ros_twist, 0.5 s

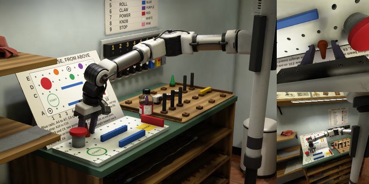R 483 601 29, 22 11 -97, -43 90 0, 48. Base. Camera -830 1109 568, 85 -46 -27, -48 -88 1

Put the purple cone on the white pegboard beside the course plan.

twist: {linear: {x: 0.015, y: -0.027, z: 0.140}, angular: {x: -0.01, y: 0.02, z: 0.00}}
gripper: {position: 0.048}
cmd_vel: {linear: {x: 0.000, y: 0.000}, angular: {z: 0.000}}
